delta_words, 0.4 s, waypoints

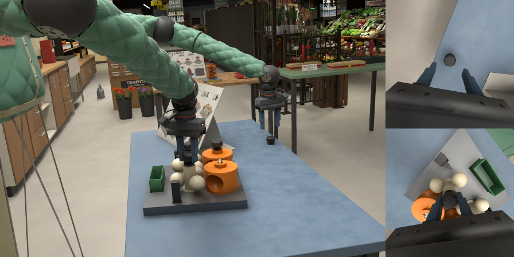R -44 397 1083, 0 100 0, -87 0 50, 34. L 294 450 1552, 0 100 0, -94 0 -35, 62. Base. Camera 1354, -2 27 96, 100 8 0

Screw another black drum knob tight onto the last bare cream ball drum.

R down 3 cw 51 close 34 L right 0 B500500500
